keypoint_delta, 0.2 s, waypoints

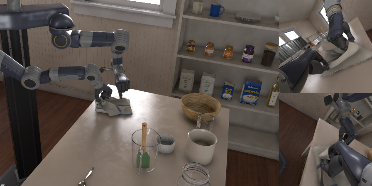R -149 883 1483, -5 100 -7, 56 9 82, 0, tips 18 38 106, 19 51 108, 6 45 62, -10 43 56, -22 42 51. L -41 874 1542, 14 84 -52, -22 54 82, 0, tips 15 -42 125, 16 -55 126, 6 -45 63, -10 -43 56, -22 -42 51. Camera 904, 4 48 88, 100 -7 0

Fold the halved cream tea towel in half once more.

R500501500498500497503501504t503523484i505479483m500500501r500500500l500500500 L501500496496505508495506507t506455473i510546469m500500501r500501500l501501500
